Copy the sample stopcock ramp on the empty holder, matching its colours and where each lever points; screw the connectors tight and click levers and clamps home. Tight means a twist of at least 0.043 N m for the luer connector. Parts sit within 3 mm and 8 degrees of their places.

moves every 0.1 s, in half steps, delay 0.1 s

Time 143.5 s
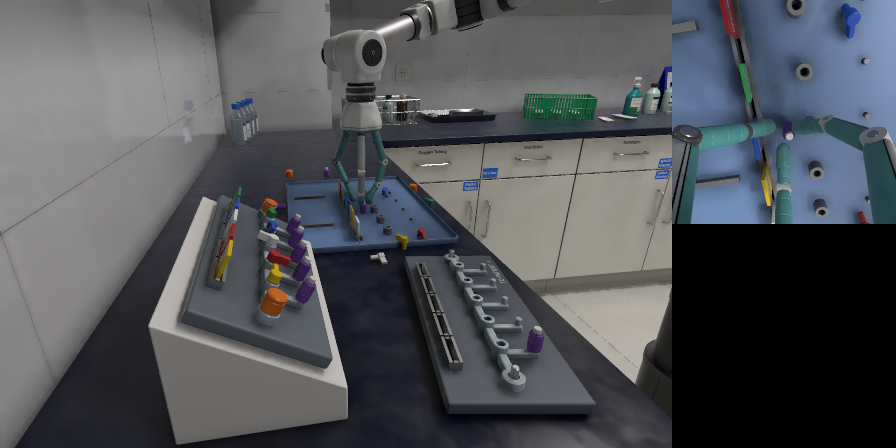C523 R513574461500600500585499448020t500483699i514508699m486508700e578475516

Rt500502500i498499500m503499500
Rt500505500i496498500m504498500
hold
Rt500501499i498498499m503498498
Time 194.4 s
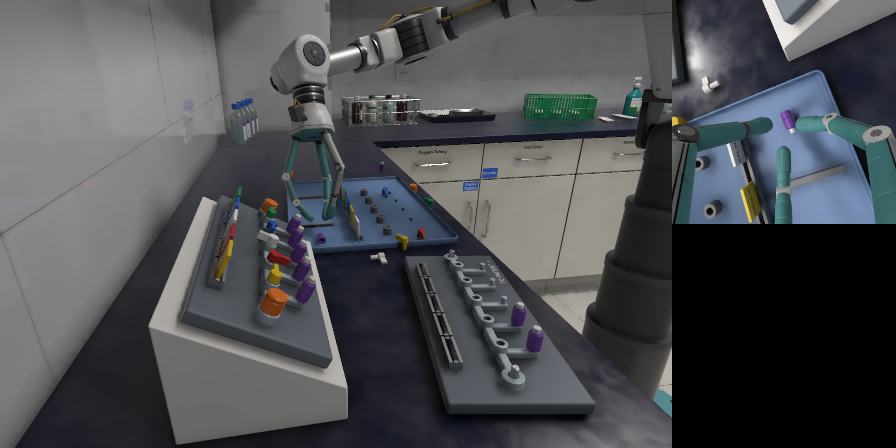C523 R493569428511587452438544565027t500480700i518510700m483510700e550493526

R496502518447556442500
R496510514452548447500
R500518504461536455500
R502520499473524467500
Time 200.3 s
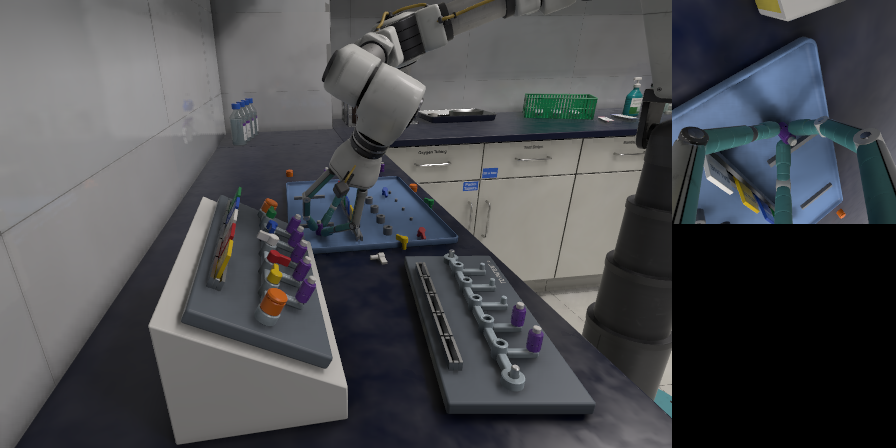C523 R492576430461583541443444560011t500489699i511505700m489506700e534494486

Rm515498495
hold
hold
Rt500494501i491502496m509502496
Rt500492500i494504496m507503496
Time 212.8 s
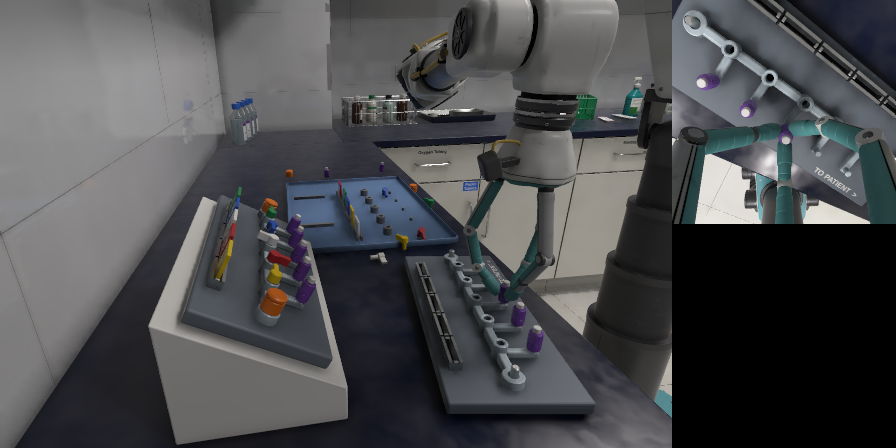C523 R554570361496600501512499599008t500491698i510506698m492506698e544510448

R500504500500658500500t500517494i471488487m526486488e499494494
R500504500500658500500e501500497
R500504500500660500500e502504499
R499504503500660500500i472489487m525487488e502504503
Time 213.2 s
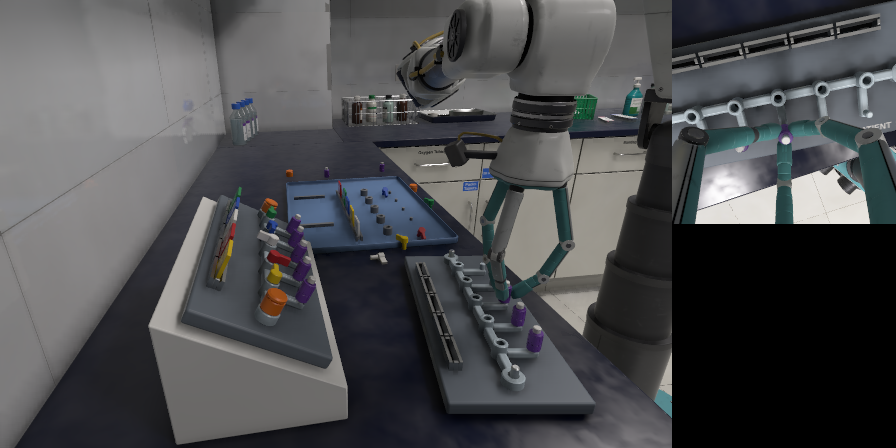C523 R553570361499600503581499558008t500491698i510506698m491505698e544509447

R499504503500660500500
R499504503499658498500t500515494i473489488m524487489e500504509
R502504503499658498500
R502504503499658498500
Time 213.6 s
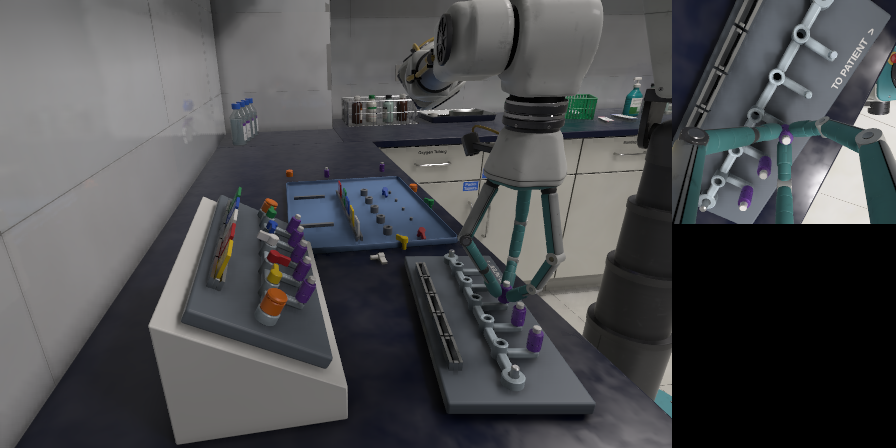C523 R553570362502600503598499478008t500491698i510506698m491505698e545510448

R502504503500658500500
R502504503502648499500t500516494i472488487m526487488
R504504503502608499500
R503504501500564500500
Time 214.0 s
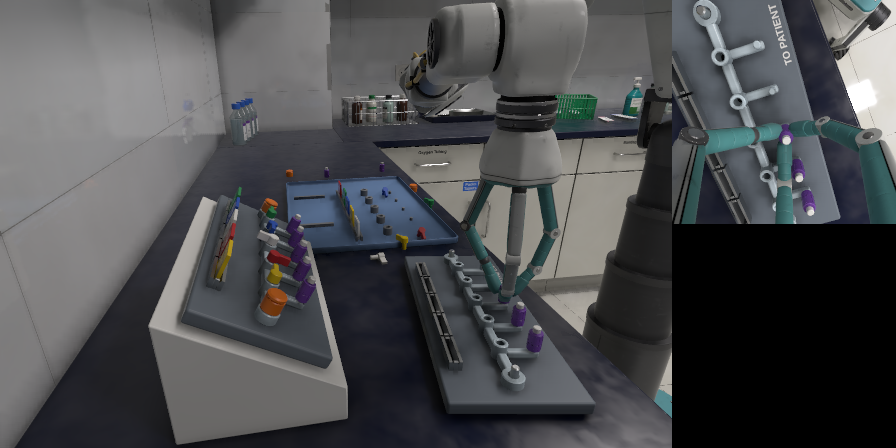C523 R553570362504600500552498415008t500491698i510506698m491506698e547515449

hold
hold
hold
hold
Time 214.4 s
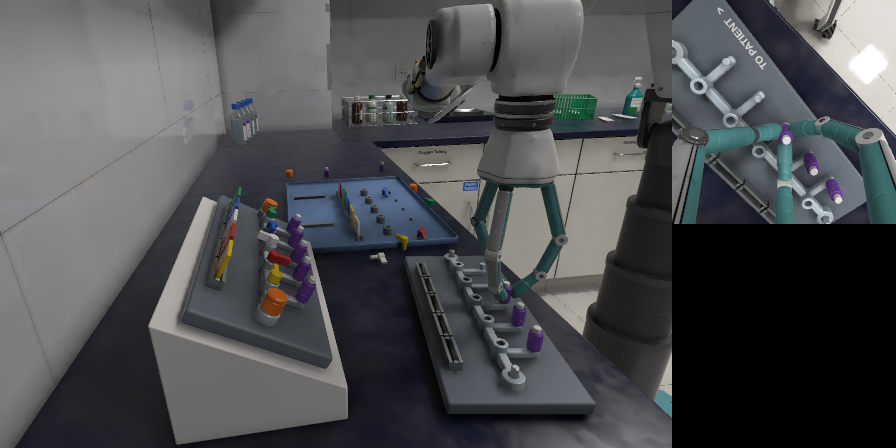C523 R553570362504600499535498406008t500491698i510506698m491506698e548516450

Rt500515495i474489488m524488489
Rt500507498i487495496m512494496
Rt500499500i500500501m500500501
Ri501500500m499500500
Rt500499500i501501500m499501500
Rt500498500i501501499m499501499
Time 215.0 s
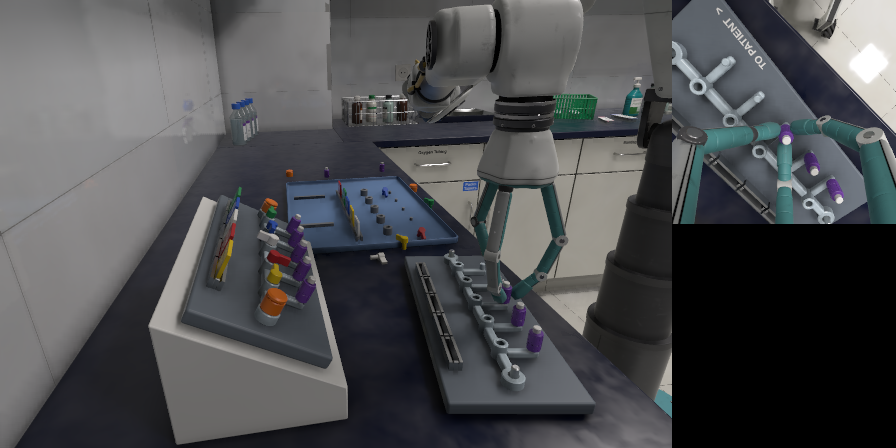C523 R553571362504600500535498406012t500489698i512507699m490507699e548516450

Rt500497500i502502500m498502500
Rt500493500i505503500m495503500
Rt500493501m494503501
hold
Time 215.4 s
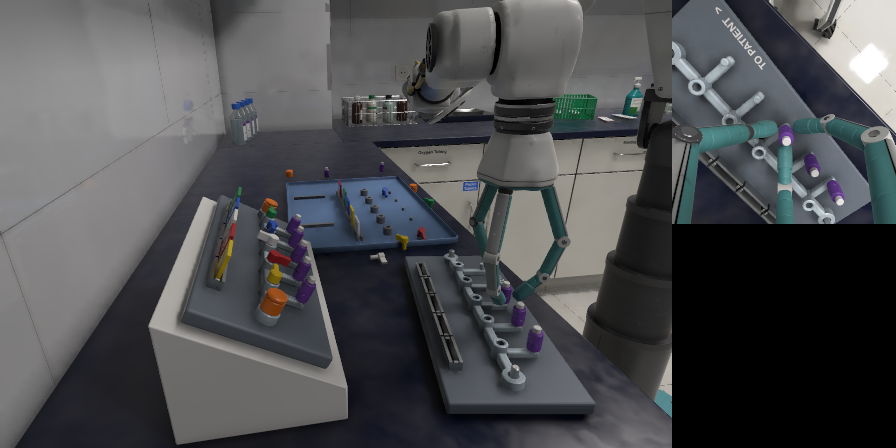C523 R553571362504600500535498406024t500482698i517510699m485510699e548516450

Rt500498501
R504488500501496502500
R508474498501490506500t500499500
R508470498500476509500t500499500m499500500
R508478498499456507500
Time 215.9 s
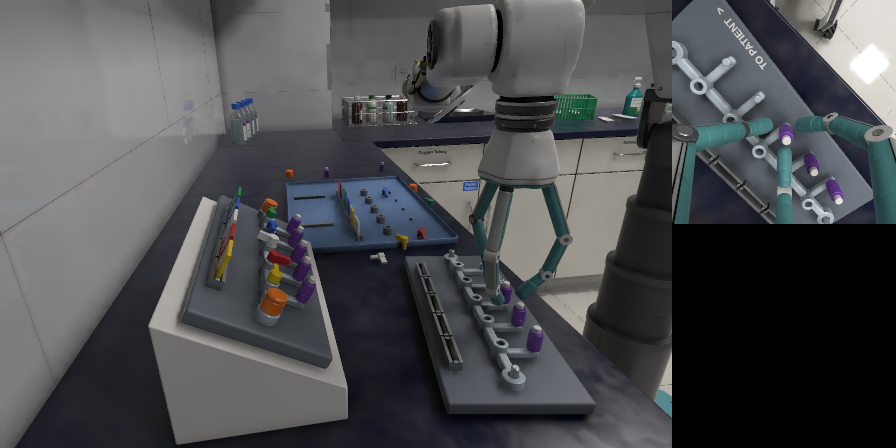C523 R553569362503600500537499407027t500480699i518510699m483510699e547515449

R506488499500428504500
R502494499501398502500
R503496498500374500500
R502498499500360500500
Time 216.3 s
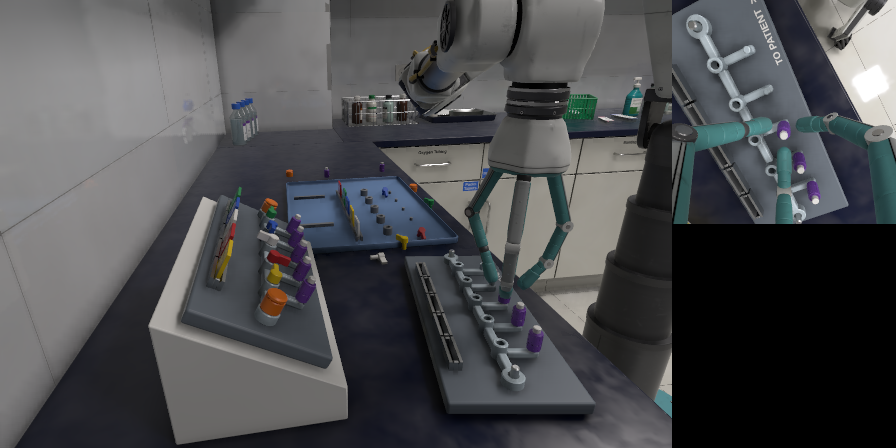C523 R554567362500600500570500428028t500480699i518510699m482510699e545510449

R503498501500354500500
R503498501500354500500
R503498501500352500500
R503498501500352500500
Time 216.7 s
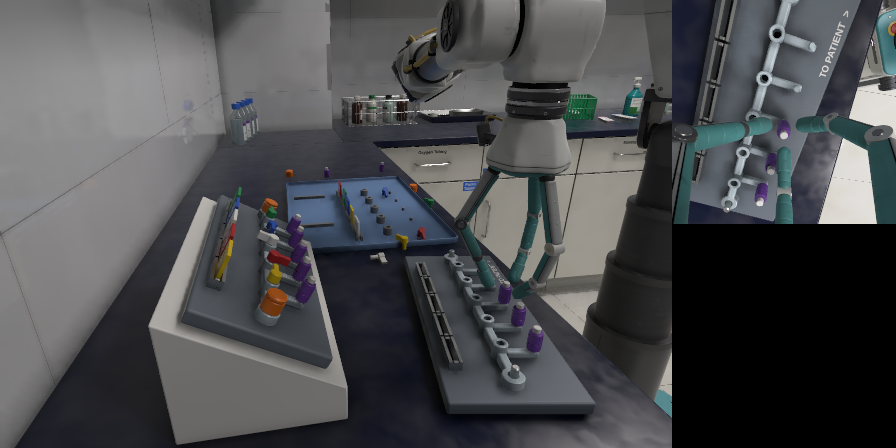C523 R554567362500600500600500497028t500480699i518510699m482510699e541505449

R502498499500352500500
R502498499500352500500
R503496498500352500500
R504498500500352500500
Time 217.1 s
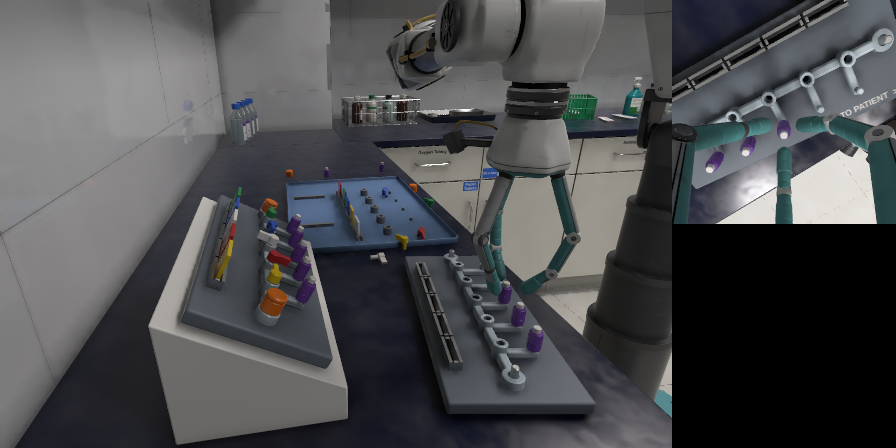C523 R553567362500600500573500569028t500480699i518510699m482510699e539500449

R503498501500352500500
R503498501501352502500
R502496499501354502500
R503498501500354500500
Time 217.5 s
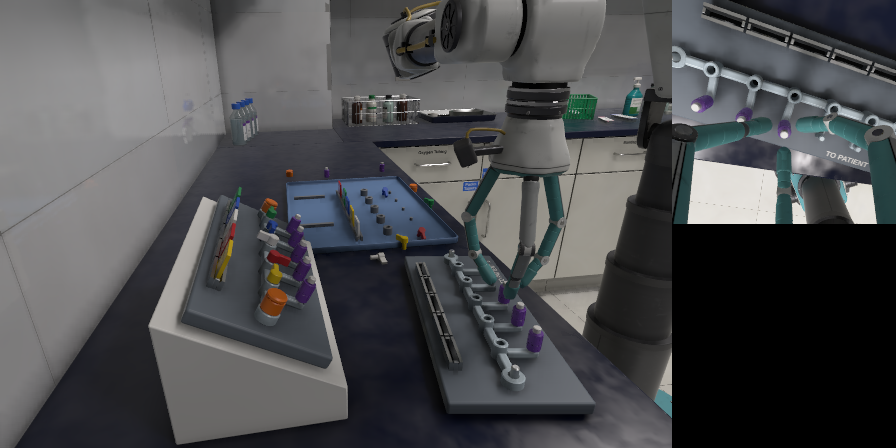C523 R554567362500600500503500600028t500480699i518510699m482510699e537495449

R503498501500352500500
R503498501502352499500e494484501
R502496499500352500500
R503498498500352500500
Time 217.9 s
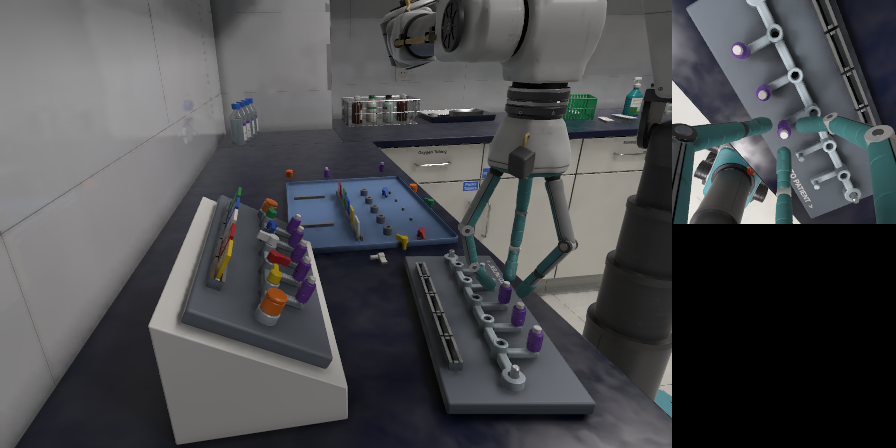C523 R554567362500600500432500573028t500480699i518510699m482510699e536492449

R502498499500352500500
R503498501500352500500
R502498499500352500500
R503498501500352500500
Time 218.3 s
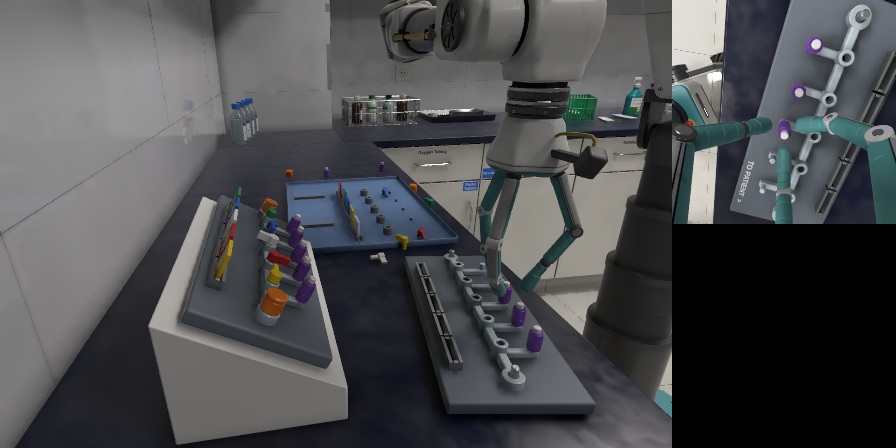C523 R553567362500600500400500503028t500480699i518510699m482510699e535488449

R503504501501366502500
R502512499501386502500
R504516500501420502500
R503510498502454499500
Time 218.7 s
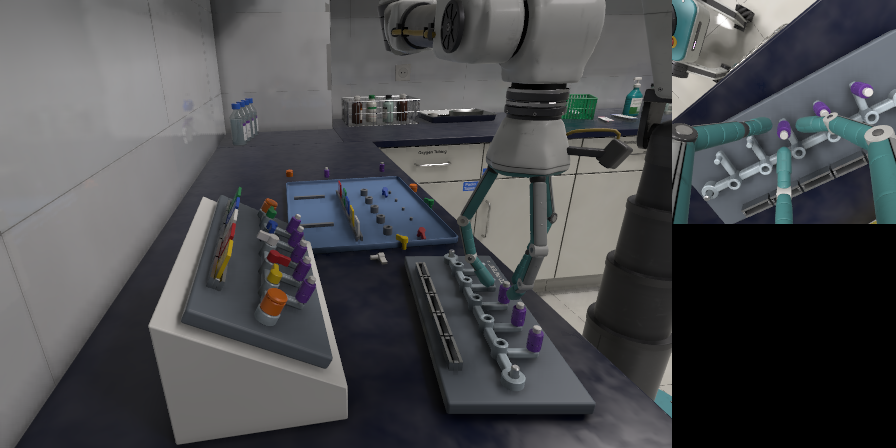C523 R553568362500600500421499438028t500480699i518510699m482510699e534486448

hold
R502500499500492500500
hold
R503498501
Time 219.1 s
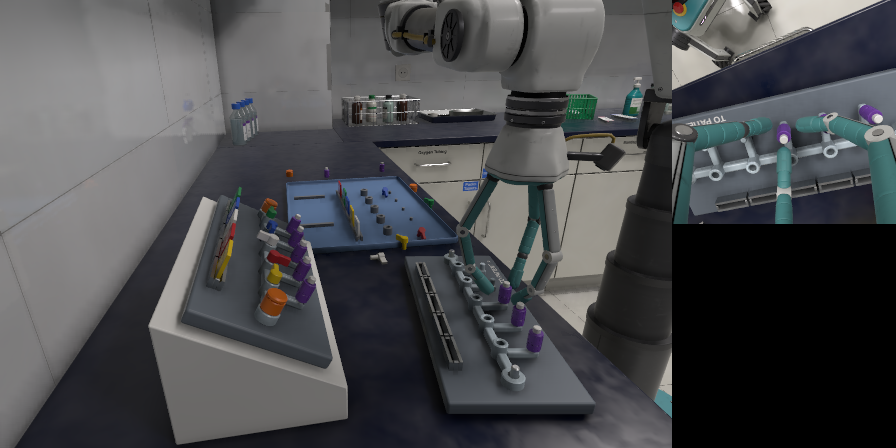C523 R554570362500600500431500428028t500480699i518510699m482510699e535487448

hold
hold
hold
Rt500505500i496497500m505497500
Rt500511500i491494500m510494500
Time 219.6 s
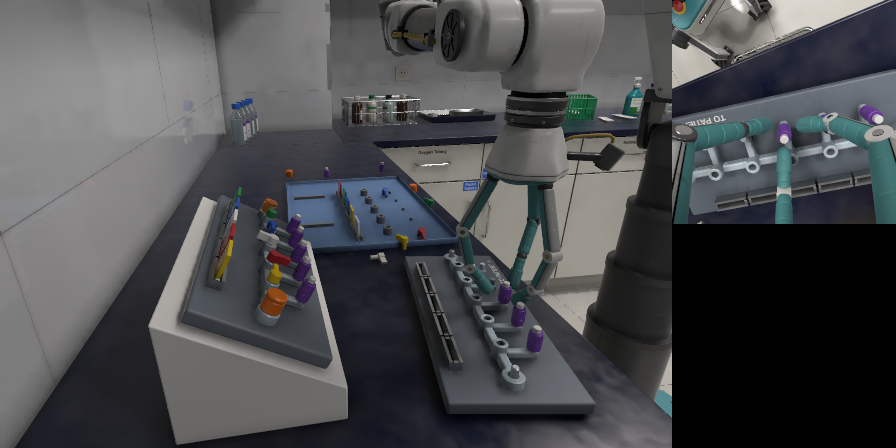C523 R554570362500600500431500428026t500481699i517510699m483510699e535486448

Rt500503500i499499500m501499500
Rt500505499i493496498m506496498
Rt500510497i486493495m514492495
Rt500516494i480489492m520489492
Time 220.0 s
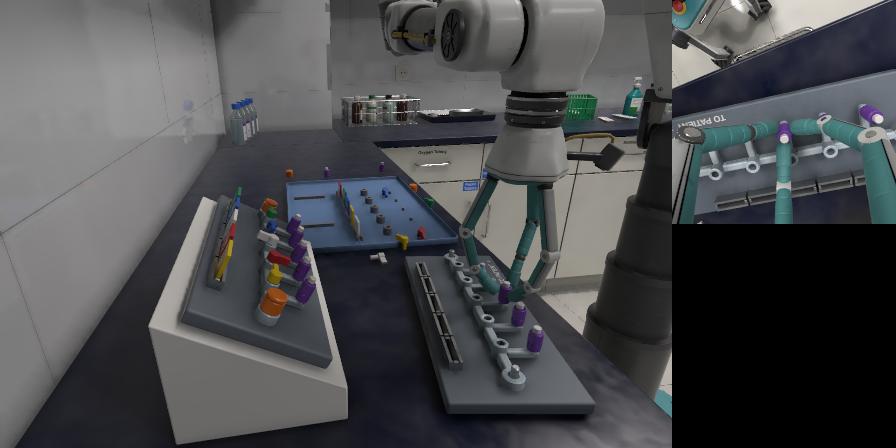C523 R554570362500600500431500428010t500489699i510505698m490505698e535486448

Ri481490492m519490492
Rt500514495i481489492m519490492
Rm520489491
hold
R503500498500514500500
R503500498500538500500
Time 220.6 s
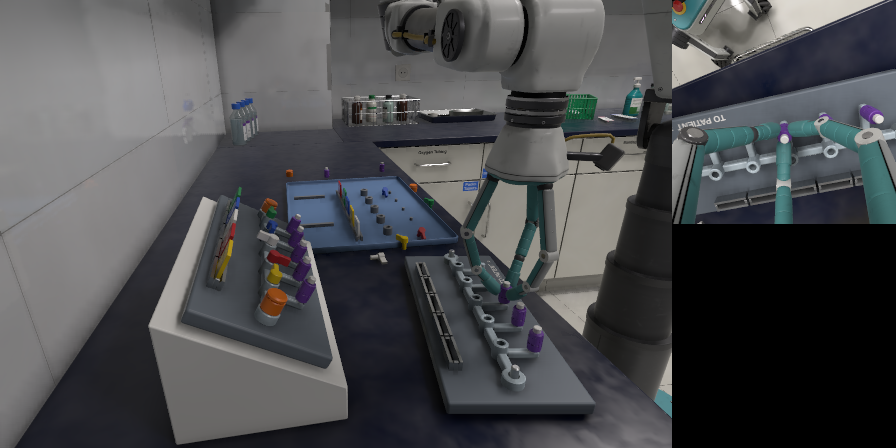C523 R554570362500600500431500428008t500490698i509505698m491505698e535487448

R503498498500572500500
R503498501500606500500
R503498501500632500500
R503498501500646500500
